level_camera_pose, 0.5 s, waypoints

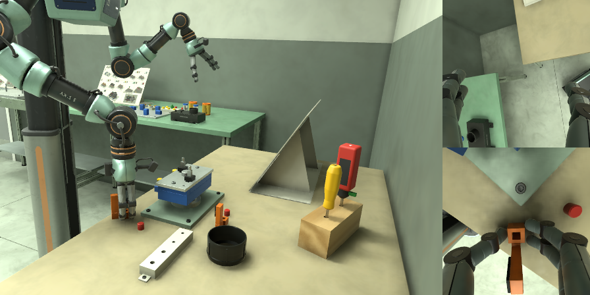R -229 399 747, 0 100 0, 38 0 -93, 23, tips 0 -20 146, 12 19 147, -12 21 146. L -64 79 1448, 47 88 6, -53 33 -78, 126, tips 0 76 145, 12 -74 147, -12 -74 147. Base. Camera 418, 1 28 96, 100 -5 0
R443600437500600500538500407023t500500500i500500500m500500500 L484520612547588506447533422126t500500500i500500500m500500500 B500500500

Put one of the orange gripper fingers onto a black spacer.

R443600437500600500538500407005t500506499i500495499m500497501
